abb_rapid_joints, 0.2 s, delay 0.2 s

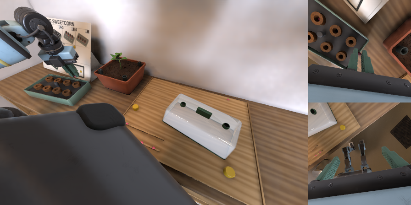R joints 137 32 -59 120 -56 115 -81, 339 -137 271, 0 0 -100, 0 -100 0, 110. L joints 123 122 -76 115 -91 96 -134, 240 638 115, 11 13 -99, 80 -60 1, 10. Torso joints 330. Base. Head 46 48. Camera 194 57 409, 47 48 -74, 72 -70 0
T_ROB_R: MoveAbsJ [137.2,32.3,-58.7,120.3,-56.5,115.2,-80.7], vmax, fine, tool0;
T_ROB_R: g_MoveTo 110.0;
T_ROB_L: MoveAbsJ [123.3,122.1,-76.5,115.5,-91.2,96.2,-133.8], vmax, fine, tool0;
T_ROB_L: g_MoveTo 10.3;
Set_torso [330.2];
Set_base [0.0,0.0,0.0];
Set_head [45.7,47.6];

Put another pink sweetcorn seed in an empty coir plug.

T_ROB_R: MoveAbsJ [137.2,32.2,-58.7,120.2,-56.5,115.2,-80.7], vmax, fine, tool0;
T_ROB_L: MoveAbsJ [123.1,124.1,-82.6,111.8,-94.4,90.0,-138.0], vmax, fine, tool0;
T_ROB_L: g_MoveTo 7.9;
